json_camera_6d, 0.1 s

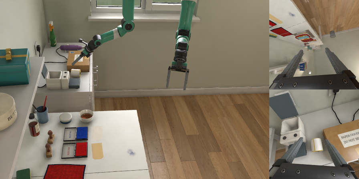R -433 -205 2027, -72 57 41, 18 -41 89, 80. L 219 -16 1463, -19 91 -36, 98 16 -12, 80. Base. Camera 1169, 6 -81 -58
{"right": {"position": [-0.433, -0.205, 2.027], "rotation": [-0.675, -0.712, -0.192, 0.180, -0.411, 0.894], "gripper": 0.080}, "left": {"position": [0.219, -0.016, 1.463], "rotation": [0.057, 0.379, 0.924, 0.980, 0.157, -0.124], "gripper": 0.080}, "base": [0.000, 0.000, 0.000]}

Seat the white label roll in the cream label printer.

{"right": {"position": [-0.435, -0.200, 2.030], "rotation": [-0.695, -0.718, -0.029, 0.301, -0.327, 0.896], "gripper": 0.080}, "left": {"position": [0.219, -0.017, 1.463], "rotation": [0.057, 0.379, 0.924, 0.980, 0.156, -0.124], "gripper": 0.080}, "base": [0.000, 0.000, 0.000]}
